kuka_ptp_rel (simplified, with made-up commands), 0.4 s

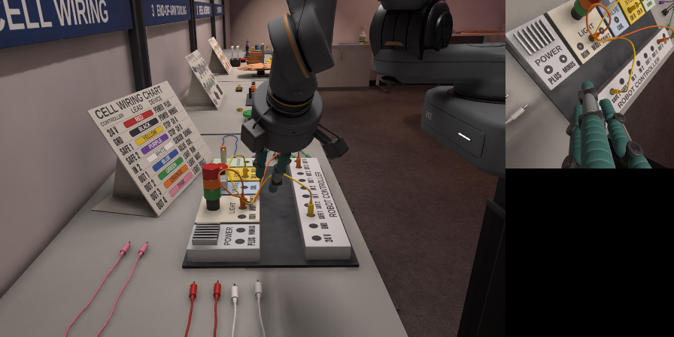R joints 5 -50 34 131 152 -53 -93, 447 17 195, 10 -57 -81, 14 -80 58, 28. Torso joints 857. Base. Camera 474 678 475, 1 -93 -37, -100 0 -2

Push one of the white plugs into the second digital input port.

PTP_REL {A1 -5.40, A2 0.60, A3 2.05, A4 -2.23, A5 0.07, A6 -1.70, A7 -11.14}
